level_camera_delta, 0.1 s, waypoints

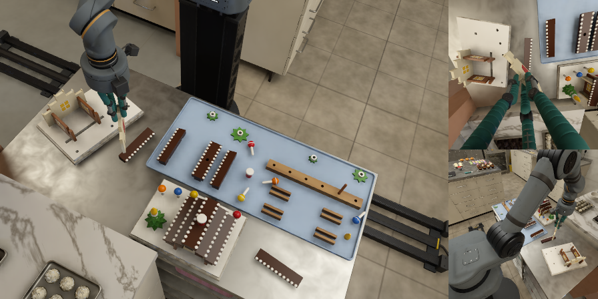R -214 818 599, 0 100 0, 99 0 16, 14. Base. Camera 1008, 7 85 52, 100 -8 0

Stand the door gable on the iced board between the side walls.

R476499509500518500494 B500500500
